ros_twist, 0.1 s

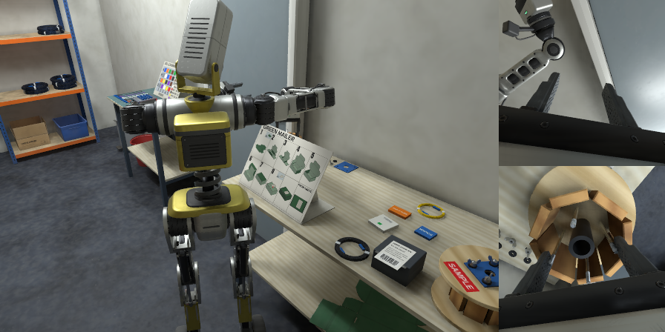R 448 -424 956, 0 0 -100, 21 98 0, 89. L 406 -206 1204, 50 -87 0, 71 41 57, 62. Base. Camera -1141 11 1620, 88 -13 -46, -16 -99 -2

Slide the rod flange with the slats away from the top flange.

right_twist: {linear: {x: -0.018, y: -0.008, z: 0.000}, angular: {x: 0.00, y: 0.00, z: 0.00}}
right_gripper: {position: 0.079}
left_twist: {linear: {x: 0.000, y: 0.000, z: 0.000}, angular: {x: 0.00, y: 0.00, z: 0.00}}
left_gripper: {position: 0.062}
cmd_vel: {linear: {x: 0.000, y: 0.000}, angular: {z: 0.00}}
